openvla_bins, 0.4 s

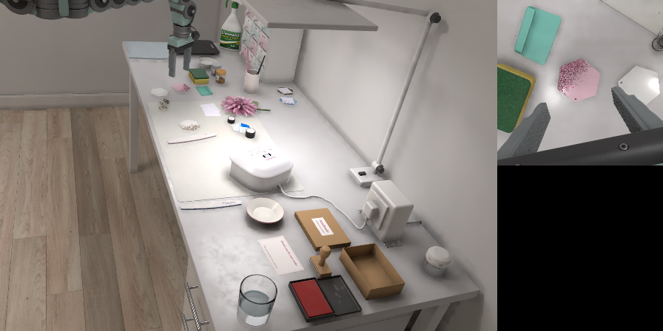R -280 -384 1888, -14 82 55, -49 43 -76, 84. Base. Camera 851, 14 -82 -56

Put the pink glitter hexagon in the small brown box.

128 128 128 128 128 128 195 128 134 128
